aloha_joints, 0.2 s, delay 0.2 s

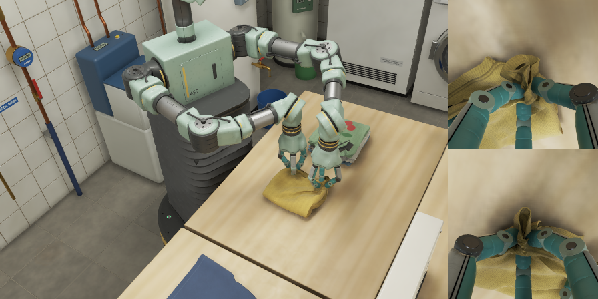R joints 87 -2 -88 80 117 -113 96, 501 93 840, 10 -3 -99, 92 38 8, 8, tips 0 -11 146, 7 6 146, -13 8 144. L joints 98 20 -109 68 -99 87 44, 613 121 841, 2 -9 -100, 91 41 -2, 8, tips 0 16 145, 2 -3 146, -15 -8 144. Torso joints 268. Base. Camera 1344 -623 1900, -66 36 -65, 55 83 -9
[1.710, 0.353, -1.906, 1.194, -1.728, 1.514, 0.762, 0.06, 0.000, 0.016, 0.145, 0.002, -0.003, 0.146, -0.015, -0.008, 0.144, 1.512, -0.041, -1.537, 1.390, 2.045, -1.969, 1.679, 0.06, 0.000, -0.011, 0.146, 0.007, 0.006, 0.146, -0.013, 0.008, 0.144, 0.268, 0.000, 0.000, 0.000]

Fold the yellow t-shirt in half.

[1.723, 0.345, -1.905, 1.182, -1.722, 1.530, 0.751, 0.00, 0.000, 0.006, 0.141, -0.013, 0.007, 0.135, -0.003, -0.002, 0.138, 1.529, -0.038, -1.535, 1.391, 2.067, -1.976, 1.682, 0.00, 0.000, 0.000, 0.140, -0.007, -0.005, 0.136, -0.002, 0.001, 0.138, 0.268, 0.000, 0.000, 0.000]
